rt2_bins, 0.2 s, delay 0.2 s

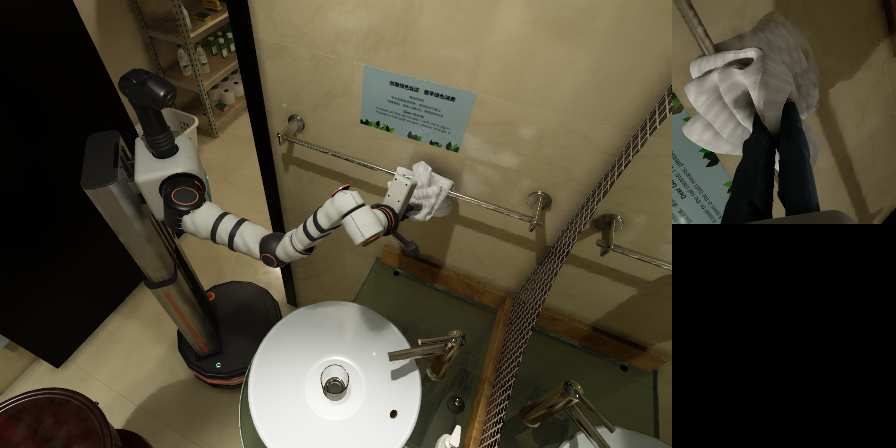R 589 -377 484, 73 44 -52, -44 -28 -85, 9. Camera 239 -904 1180, 20 60 -77, 95 -31 0

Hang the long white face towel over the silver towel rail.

0 128 128 126 128 130 128 254
